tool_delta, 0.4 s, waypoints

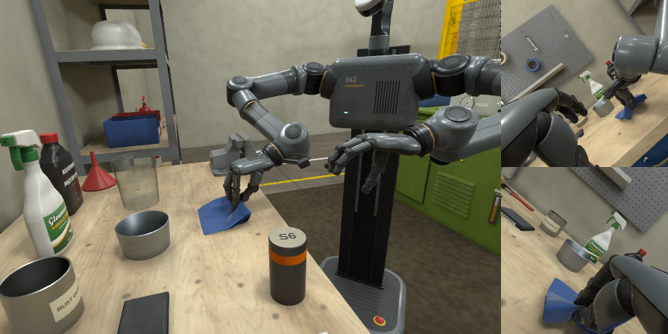R -50 304 634, -38 92 -11, -87 -39 -29, 0, tips 15 36 124, 24 49 124, 6 49 125, -13 47 121. L 205 218 551, -57 82 -4, 82 57 7, 84, tips 17 4 124, 28 -97 125, 6 -97 125, -17 -97 121. Camera 355, -1 32 95, 100 4 0

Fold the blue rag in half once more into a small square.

R500480507494500500501t506534484i498479490m500489494r500500500 L500500500500500500499t500500500i500500500m500500500r500500500
